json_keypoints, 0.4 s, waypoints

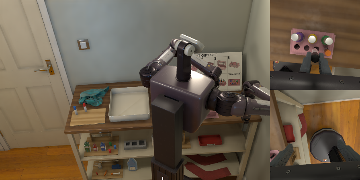R 359 -258 144, 0 0 -100, -81 -58 -1, 110. L 450 1 132, 16 13 -98, 60 -80 -1, 17. Base. Camera -945 -507 1440, 60 50 -63, 58 -81 -9
{"right": {"points": [358.9, -258.6, 264.1, 412.2, -220.3, 144.5, 306.6, -295.9, 143.7]}, "left": {"points": [431.1, -14.0, 249.4, 461.3, -13.5, 131.8, 438.9, 16.4, 132.1]}, "base": [0.0, 0.0, 0.000]}

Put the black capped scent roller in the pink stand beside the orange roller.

{"right": {"points": [358.5, -258.2, 264.3, 411.8, -219.9, 144.7, 306.3, -295.6, 143.9]}, "left": {"points": [437.2, -17.0, 243.5, 465.8, -13.7, 126.1, 448.2, 9.9, 126.2]}, "base": [-0.1, 0.1, 0.000]}
